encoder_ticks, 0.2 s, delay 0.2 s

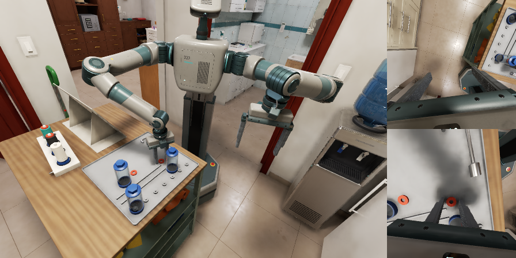R joints 91 21 -120 110 -100 62 49, 510 -70 18, 0 0 -100, -68 74 0, 45. L joints 94 55 -79 103 -85 104 -131, 587 347 297, 0 0 -100, 0 -100 0, 128. Torso joints 756. Base. Camera 1125 201 727, -79 -15 -60, -24 97 8
3081,2288,685,3298,908,2754,2602,45,3116,2670,1153,3217,1086,3226,557,128,756,0,0,2048

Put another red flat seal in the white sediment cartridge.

3080,2287,685,3296,908,2754,2601,20,3116,2670,1153,3217,1086,3226,557,128,756,0,0,2048
